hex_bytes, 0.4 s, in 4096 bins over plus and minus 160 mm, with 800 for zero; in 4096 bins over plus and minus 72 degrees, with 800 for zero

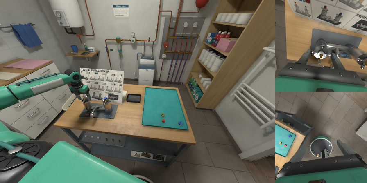R 522 327 114, 0 100 0, 57 0 -82, 110. L -414 509 509, 0 100 0, 100 0 -8, 71. Base. Camera 1469, 0 65 76, 100 0 0

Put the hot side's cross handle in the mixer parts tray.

80080080080080080000080180A7BE800800800664800800800
